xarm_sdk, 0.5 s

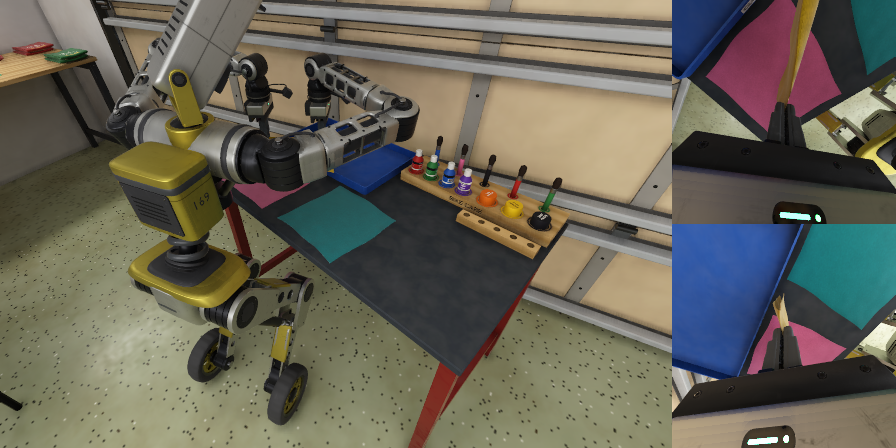R 398 -131 165, 0 0 -100, -94 -33 0, 2. L 338 39 166, 0 0 -100, -94 -33 0, 2. Base. Camera -444 -583 648, 67 33 -66, 42 -91 -3
right.set_servo_cartesian([398.5, -130.7, 165.4, 179.9, 0.0, -70.6])
right.set_gripper_position(18)
left.set_servo_cartesian([337.9, 39.2, 165.7, 179.8, 0.0, -70.8])
left.set_gripper_position(18)
base.move(0.0, 0.0, 0.0)

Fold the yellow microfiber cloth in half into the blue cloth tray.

right.set_servo_cartesian([398.3, -130.7, 165.6, 179.9, 0.0, -70.7])
right.set_gripper_position(33)
left.set_servo_cartesian([337.6, 39.3, 165.9, 179.9, 0.0, -70.8])
left.set_gripper_position(31)
base.move(2.1, 0.0, -0.3)
